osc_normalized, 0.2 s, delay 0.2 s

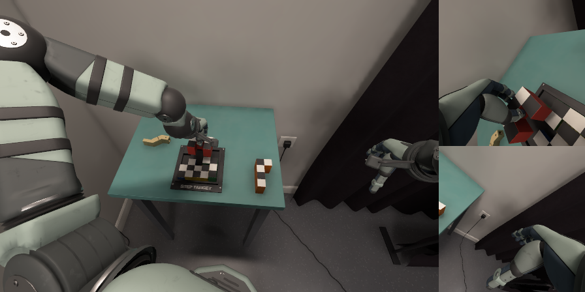R 466 -191 1079, 0 0 -100, 100 0 0, 81, tips 13 -10 103, 18 89 104, 3 90 105, -11 90 102. L 475 252 953, 1 0 -100, -98 -19 -1, 20, tips 14 -25 106, 19 -58 106, 3 -57 106, -8 -34 56. Base. Head 24 53. Camera 122 30 1463, 55 25 -80, 40 -91 0

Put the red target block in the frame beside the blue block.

[0.000, 0.000, 0.000, 0.000, 0.000, 0.000, -1.00, 0.000, 0.000, 0.000, 0.000, 0.000, 0.000, 0.000, 0.000, 0.000, 0.000, 0.000, 0.000, -0.035, 0.037, -0.022, -0.003, -0.003, 0.021, 0.88, 0.000, 0.000, 0.000, 0.000, 0.000, 0.000, 0.000, 0.000, 0.000, 0.000, 0.000, 0.000, 0.000, 0.000, 0.000, 0.000, 0.000]
